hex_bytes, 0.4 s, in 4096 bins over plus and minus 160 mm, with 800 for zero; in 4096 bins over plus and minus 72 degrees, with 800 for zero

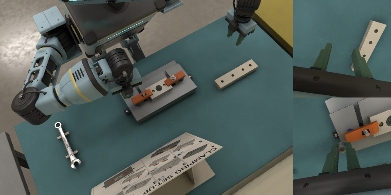R -126 866 435, 0 100 0, 93 0 38, 16. L 306 870 680, 0 100 0, 53 0 -85, 42. Base. Camera 1002, -6 90 43, 100 6 0

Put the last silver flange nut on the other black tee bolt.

7E6A8785A7FC7FE372E3F8008008008008008009D1800800800
